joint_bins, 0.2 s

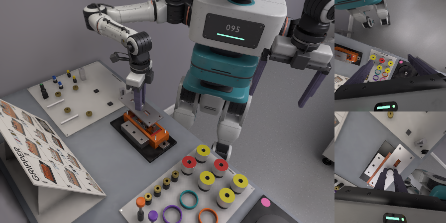R joints 80 62 -75 121 90 -98 -32, 381 -262 967, -1 0 -100, -100 -1 1, 25. L joints 134 37 -107 99 -54 96 -121, 407 167 1174, 0 0 -100, 0 100 0, 128. Torso joints 386. Base. Camera 1012 -13 1613, -69 -15 -71, -29 95 8

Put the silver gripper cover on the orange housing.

128 111 124 116 123 129 133 0 128 128 128 129 128 127 129 255 129 128 128 128
